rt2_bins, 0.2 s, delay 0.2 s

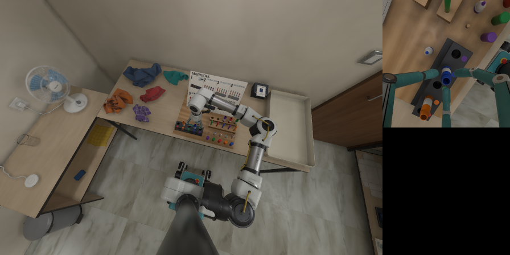R 473 92 112, 0 0 -100, -100 -3 0, 33, tips 0 -23 200, 20 12 200, -20 12 200. Base. Camera 116 13 998, 34 11 -93, 29 -96 0

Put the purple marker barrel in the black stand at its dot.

0 148 97 133 128 128 128 207 128 128 128 128 128 128 128 128 128 128 128 128
